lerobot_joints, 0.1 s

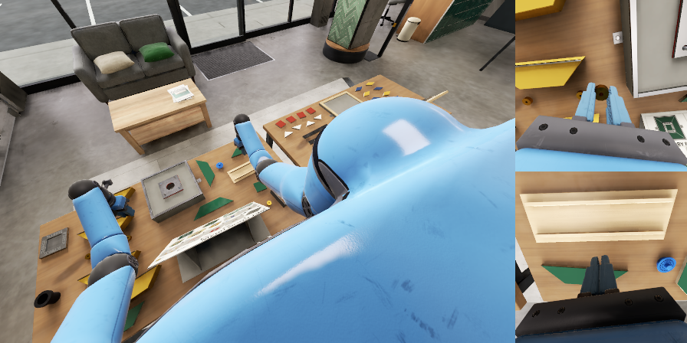R joints 20 36 56 0 -92 -20, 609 -410 82, 0 0 -100, 0 100 0, 5. L joints 0 39 57 0 -96 149, 656 213 117, 0 0 -100, -52 -86 0, 22. Torso joints 758. Base. Camera 86 -50 854, 41 -36 -84, -66 -75 0
{"right_j1.pos": 19.9, "right_j2.pos": 35.8, "right_j3.pos": 56.4, "right_j4.pos": -0.2, "right_j5.pos": -91.9, "right_j6.pos": -20.1, "right_grip.pos": 5, "left_j1.pos": 0.1, "left_j2.pos": 38.6, "left_j3.pos": 57.3, "left_j4.pos": 0.2, "left_j5.pos": -95.8, "left_j6.pos": 148.9, "left_grip.pos": 24, "t1.pos": 757.7, "forward.pos": 0.0, "left.pos": 0.0, "turn_left.pos": 0.0}

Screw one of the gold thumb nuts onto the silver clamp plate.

{"right_j1.pos": 19.7, "right_j2.pos": 35.4, "right_j3.pos": 57.4, "right_j4.pos": -0.2, "right_j5.pos": -92.4, "right_j6.pos": -19.8, "right_grip.pos": 8, "left_j1.pos": 0.4, "left_j2.pos": 38.3, "left_j3.pos": 57.7, "left_j4.pos": 0.4, "left_j5.pos": -95.9, "left_j6.pos": 148.6, "left_grip.pos": 0, "t1.pos": 757.7, "forward.pos": -7.7, "left.pos": -26.8, "turn_left.pos": -5.5}
